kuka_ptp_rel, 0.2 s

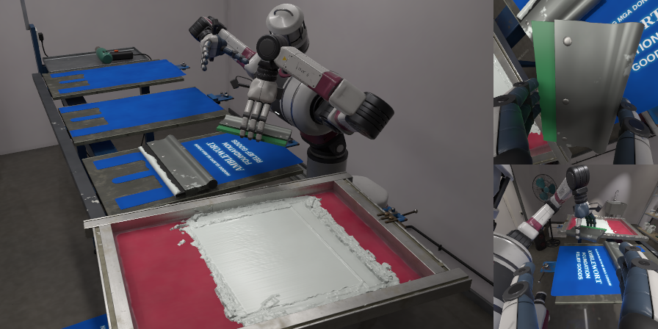R joints 170 63 73 128 -10 -34 38, 452 -39 237, 3 96 -27, 99 0 11, 126, tips 0 -75 145, 23 74 147, 0 74 147, -23 74 147. L joints 161 64 89 116 -68 -109 105, 519 313 133, 24 4 -97, -61 -77 -18, 120, tips 0 75 145, 23 -63 147, 0 -63 147, -23 -63 146. Torso joints 66. Camera 1132 1494 695, -40 -80 -45, -89 45 -1

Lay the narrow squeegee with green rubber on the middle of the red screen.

R: PTP_REL {A1 -0.05, A2 -0.01, A3 -0.01, A4 -0.05, A5 0.01, A6 -0.02, A7 -0.05}
L: PTP_REL {A1 0.38, A2 1.89, A3 -1.71, A4 -2.56, A5 -2.39, A6 -0.74, A7 3.09}
L: GRIP(105.5)
